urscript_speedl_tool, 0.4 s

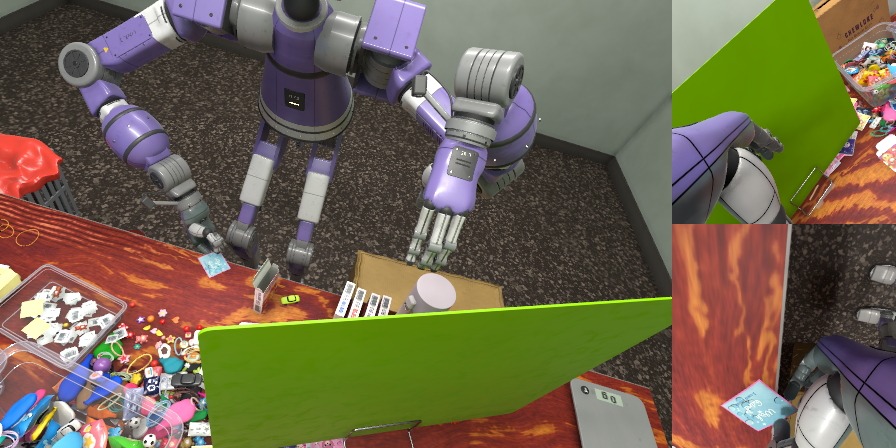R -115 786 558, 75 13 -64, -3 99 16, 12, tips 17 26 106, 18 64 108, 6 44 74, -10 40 66. L 207 409 382, 0 100 0, 21 0 98, 96, tips 15 12 123, 21 -106 124, 4 -106 125, -13 -107 122. Camera 1524, 15 73 66, 98 -20 0

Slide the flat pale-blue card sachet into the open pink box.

speedl(in_tool([0.000, 0.000, 0.000, 0.00, 0.00, 0.00]), a=5) # right
rq_move(245) # right
set_thumb([0.000, 0.010, 0.000]) # right
set_index([0.001, -0.015, 0.000]) # right
set_middle([0.000, 0.000, 0.000]) # right
set_ring([0.000, 0.000, 0.000]) # right
speedl(in_tool([0.000, 0.000, 0.000, 0.00, 0.00, 0.00]), a=5) # left
rq_move(0) # left
set_thumb([0.000, 0.000, 0.000]) # left
set_index([0.000, 0.000, 0.000]) # left
set_middle([0.000, 0.000, 0.000]) # left
set_ring([0.000, 0.000, 0.000]) # left
